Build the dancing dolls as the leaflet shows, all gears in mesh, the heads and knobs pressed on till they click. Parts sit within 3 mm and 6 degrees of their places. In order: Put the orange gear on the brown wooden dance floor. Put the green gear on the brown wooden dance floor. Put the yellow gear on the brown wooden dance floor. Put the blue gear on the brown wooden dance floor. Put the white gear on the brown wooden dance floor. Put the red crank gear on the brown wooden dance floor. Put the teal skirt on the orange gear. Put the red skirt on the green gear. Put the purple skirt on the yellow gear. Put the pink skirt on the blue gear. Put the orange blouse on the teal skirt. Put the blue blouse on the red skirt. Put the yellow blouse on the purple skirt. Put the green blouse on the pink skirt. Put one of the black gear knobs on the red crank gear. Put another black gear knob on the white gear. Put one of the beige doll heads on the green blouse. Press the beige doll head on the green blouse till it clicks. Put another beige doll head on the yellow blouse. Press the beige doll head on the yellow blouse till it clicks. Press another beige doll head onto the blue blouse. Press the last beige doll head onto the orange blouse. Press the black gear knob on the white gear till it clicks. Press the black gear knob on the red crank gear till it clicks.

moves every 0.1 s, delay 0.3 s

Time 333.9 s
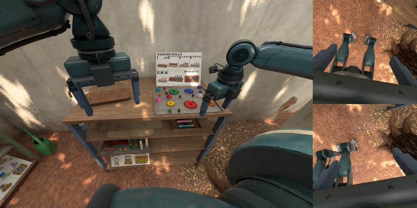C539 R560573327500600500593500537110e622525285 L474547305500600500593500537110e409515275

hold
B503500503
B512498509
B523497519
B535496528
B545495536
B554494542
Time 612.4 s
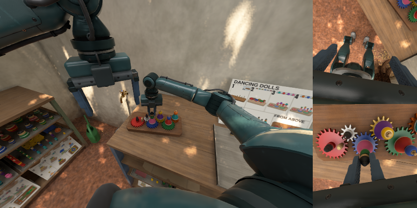C539 R497610362499600500600501504020e563564328 L474548305500600500593500537110e409515274

R500498499
R500499499
hold
R500500500
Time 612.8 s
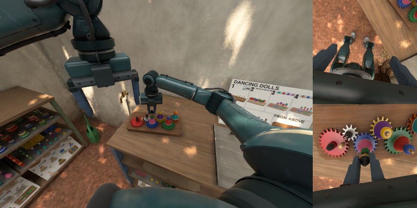C539 R496607362499600500600501504020e563563329 L474548305500600500593500537110e409515275

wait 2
R500502500
R501504500
R501506500
R501506500
R500505500
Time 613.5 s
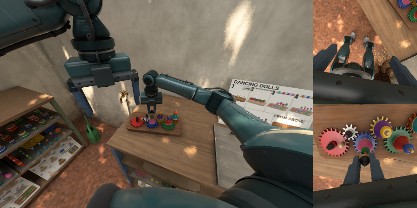C539 R496608362499600500600501504020e563563329 L474548305500600500593500537110e409515275

R501505500
hold
hold
hold
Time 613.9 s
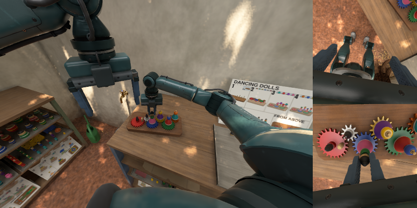C539 R497610362499600500600501504020e564564328 L474548305500600500593500537110e409515275

R501503500
R501504500
hold
R500504500
R500504500
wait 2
R500505500
R500506500
R500507500
R500507500
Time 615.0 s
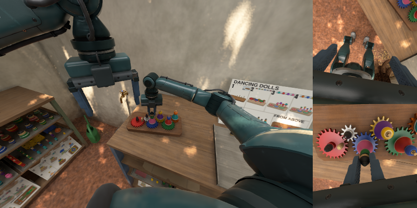C539 R496610362499600500600501504020e563564329 L474548305500600500593500537110e409515275

hold
hold
hold
R500505501
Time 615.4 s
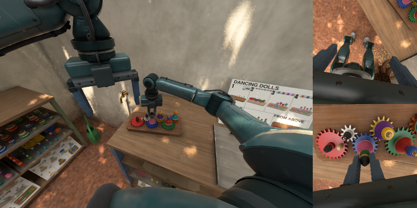C539 R496611362499600500600501504020e563565328 L474548305500600500593500537110e409515275

hold
R500506500
hold
hold
R500507500
R500508501
R501509501
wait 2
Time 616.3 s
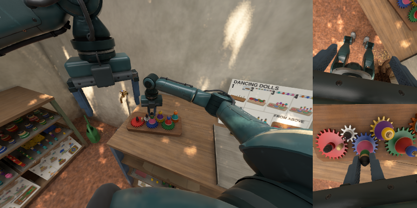C539 R496611362499600500600501504020e563565329 L474548305500600500593500537110e409515275

hold
R501509501500501500490
R501510501
R501511500
R500511500499500499500
hold
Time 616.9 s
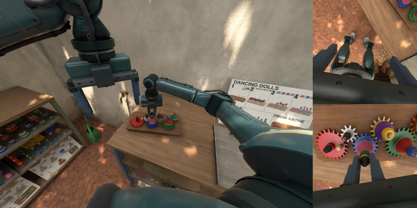C539 R496612362498600500600502504020e564565329 L474548305500600500593500537110e409515275

hold
R500509500
R500507500
R500505500
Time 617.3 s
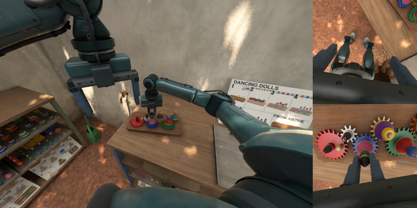C539 R496612363499600500600501504020e563565329 L474548305500600500593500537110e409515275

R500503500
R500500500
R500498500
R500496500
R500495501
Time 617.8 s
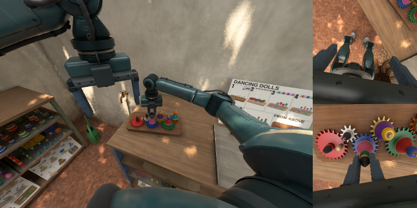C539 R497612362499600500600501504020e563565328 L474548305500600500593500537110e409515275

hold
R500495501
hold
hold
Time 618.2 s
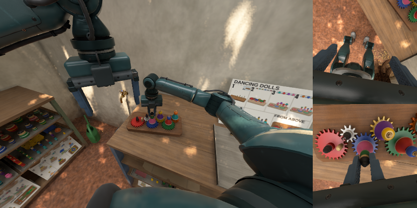C539 R497611362499600499600501504020e563565328 L474548305500600500593500537110e409515274

R500497500500500500514
R500497500500500500511
hold
R501502499
